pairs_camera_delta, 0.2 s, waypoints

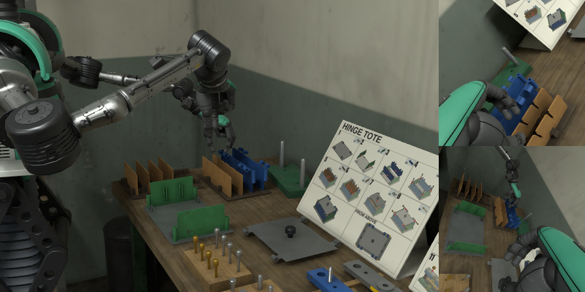R -20 -40 1141, 4 91 42, 6 -42 91, 25, tips 15 27 124, 24 67 125, 6 67 126, -10 41 66, -21 39 59. L 0 6 1701, 5 95 30, -100 4 6, 26, tips 15 -26 124, 24 -67 126, 7 -67 125, -10 -40 66, -21 -39 59. Base. Camera 664, 0 -95 -31

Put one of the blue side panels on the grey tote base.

R: position x=+0 y=+0 z=+0 grip=-1 thumb thumb_x=+0 thumb_y=-1 thumb_z=+0 index index_x=+0 index_y=+0 index_z=+0 middle middle_x=+0 middle_y=+0 middle_z=+0 ring ring_x=+0 ring_y=+0 ring_z=-1 little little_x=+0 little_y=+0 little_z=+0 | L: position x=+23 y=-5 z=+20 rotation rx=+0.0 ry=-8.6 rz=-2.7 grip=+1 thumb thumb_x=+0 thumb_y=+0 thumb_z=+0 index index_x=+0 index_y=+0 index_z=+0 middle middle_x=+0 middle_y=+0 middle_z=+0 ring ring_x=+0 ring_y=+0 ring_z=+0 little little_x=+0 little_y=+0 little_z=+0
